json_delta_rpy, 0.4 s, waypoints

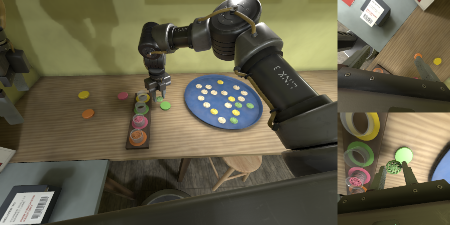R 588 -33 85, -1 0 -100, 42 -91 0, 39. L 384 305 327, -11 28 -95, 93 36 0, 110. Base. Head -9 52. Camera 125 -12 544, 61 -9 -78, -15 -99 0

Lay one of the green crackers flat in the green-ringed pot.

{"right": {"position": {"x": -8.0, "y": 88.2, "z": -4.1}, "rotation": {"roll": 0.2, "pitch": -0.2, "yaw": 0.1}, "grip": 0.33}, "left": {"position": {"x": -0.3, "y": 0.4, "z": -0.2}, "rotation": {"roll": -0.1, "pitch": 0.0, "yaw": 0.0}}}
